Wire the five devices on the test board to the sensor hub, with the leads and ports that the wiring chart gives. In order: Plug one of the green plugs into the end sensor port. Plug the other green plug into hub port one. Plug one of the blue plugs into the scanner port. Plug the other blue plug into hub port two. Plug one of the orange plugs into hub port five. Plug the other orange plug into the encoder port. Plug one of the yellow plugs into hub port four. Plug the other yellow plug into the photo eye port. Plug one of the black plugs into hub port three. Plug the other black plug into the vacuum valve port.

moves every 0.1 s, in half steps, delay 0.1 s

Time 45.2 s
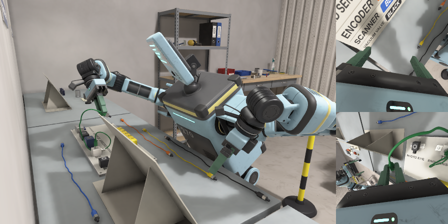C516 R437566481538577448437562547016e428549581 L538582407461588526556500583110e632551414

R522500577470464519500
R522502577472464520500e509532584
R522502577473464518500e514530581
R522502577473464518500
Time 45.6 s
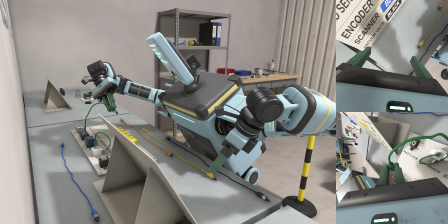C516 R442566498541571442419558513016e430557600 L538582407461588526556500583110e632551414

R521508575472464520500
R521518569470464519500
R518530559470464519500
R514540551472464520500
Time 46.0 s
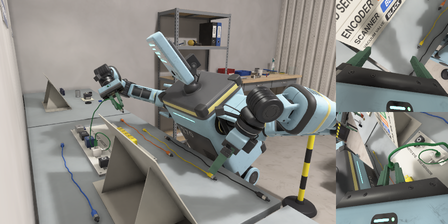C516 R447570513547564439413543478016e435565616 L538582407461588526556500583110e632550414

R510550544472466520500
R509558537470466519500
R510566533470464519500
R507572528472466520500
